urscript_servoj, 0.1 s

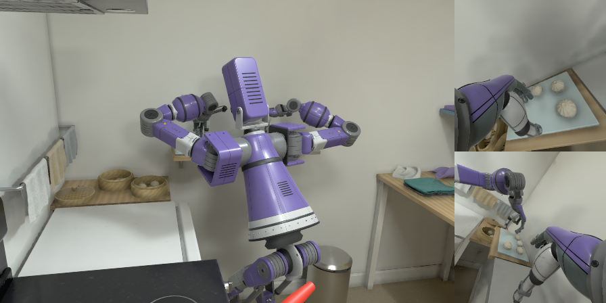R joints -63 76 129 140 126 -46 -8, 353 -198 294, 31 35 -88, 59 66 47, 96, tips 15 -12 123, 21 106 124, 4 106 125, -13 107 122. L joints 142 36 -78 123 -101 95 -100, 453 48 252, 3 0 -100, -99 10 -3, 58, tips 15 -10 124, 23 -83 126, 7 -83 125, -10 -40 66. Torso joints 369. Base. Camera -1124 892 724, 81 -51 -29, -53 -85 2
servoj([-1.1039, 1.3315, 2.2428, 2.4396, 2.2012, -0.8071, -0.1395]) # right
rq_move(0) # right
set_thumb([0.015, -0.012, 0.123]) # right
set_index([0.021, 0.106, 0.124]) # right
set_middle([0.004, 0.106, 0.125]) # right
set_ring([-0.013, 0.107, 0.122]) # right
servoj([2.4731, 0.6335, -1.3688, 2.1527, -1.7619, 1.6614, -1.7445]) # left
rq_move(101) # left
set_thumb([0.015, -0.010, 0.124]) # left
set_index([0.023, -0.083, 0.126]) # left
set_middle([0.007, -0.083, 0.125]) # left
set_ring([-0.010, -0.040, 0.066]) # left
set_torso([0.369])
set_base([0.000, 0.000, 0.0000])

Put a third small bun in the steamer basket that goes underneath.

servoj([-1.1032, 1.3311, 2.2435, 2.4398, 2.2020, -0.8069, -0.1394]) # right
servoj([2.4763, 0.4938, -1.3774, 2.1093, -1.7614, 1.6861, -1.6494]) # left
set_middle([0.006, -0.084, 0.125]) # left
set_ring([-0.010, -0.040, 0.065]) # left
